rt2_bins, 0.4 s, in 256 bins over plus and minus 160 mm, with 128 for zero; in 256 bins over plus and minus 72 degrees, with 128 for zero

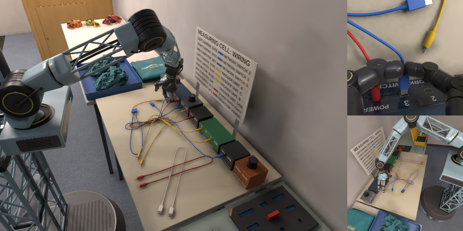R 671 407 42, -13 20 -97, -18 96 22, 0, tips 0 -14 158, 30 97 175, 0 7 160, -30 97 175. Base. Camera 413 -843 909, 19 76 -62, 97 -23 1

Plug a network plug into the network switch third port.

0 132 130 126 128 128 129 255 128 129 127 128 127 128 128 128 128 128 127 128 128 128 128
